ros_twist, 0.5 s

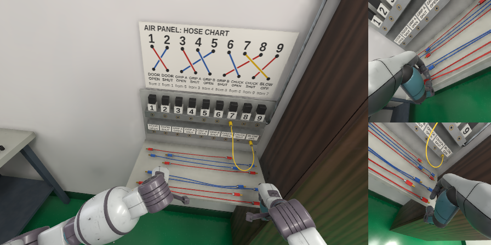R 724 -252 29, 15 -13 -98, 95 28 10, 12, tips 24 35 133, 26 81 135, 9 54 92. L 579 153 21, -2 18 -98, -87 -49 -7, 0, tips 24 -44 133, 27 -71 136, 9 -56 79. Base. Camera 276 -102 708, 70 35 -63, 48 -88 4

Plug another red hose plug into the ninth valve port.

right_twist: {linear: {x: 0.024, y: 0.041, z: -0.035}, angular: {x: -0.04, y: 0.05, z: -0.03}}
right_gripper: {position: 0.006}
right_thumb: {thumb_x: 0.000, thumb_y: 0.009, thumb_z: 0.001}
right_index: {index_x: 0.001, index_y: -0.009, index_z: 0.000}
right_middle: {middle_x: 0.000, middle_y: 0.000, middle_z: 0.000}
left_twist: {linear: {x: 0.000, y: 0.000, z: 0.000}, angular: {x: 0.00, y: 0.00, z: 0.00}}
left_gripper: {position: 0.000}
left_thumb: {thumb_x: 0.000, thumb_y: 0.000, thumb_z: 0.000}
left_index: {index_x: 0.000, index_y: 0.000, index_z: 0.000}
left_middle: {middle_x: 0.000, middle_y: 0.000, middle_z: 0.000}
cmd_vel: {linear: {x: 0.000, y: 0.000}, angular: {z: 0.000}}
